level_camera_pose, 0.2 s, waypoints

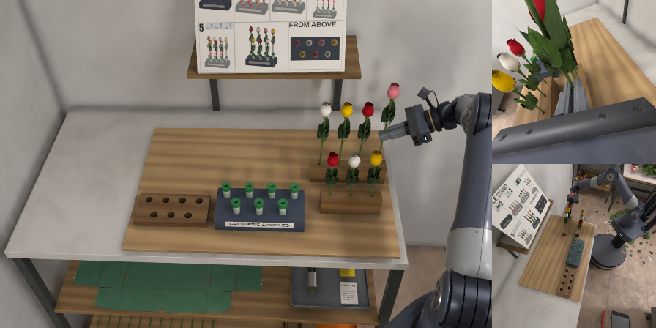R 334 1022 1080, -91 42 6, 6 0 100, 4. Base. Camera 2014, -3 72 69, 100 5 0
R583756520409542506506500600004 B500500500

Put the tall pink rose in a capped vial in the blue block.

R583752520410543507507500600000
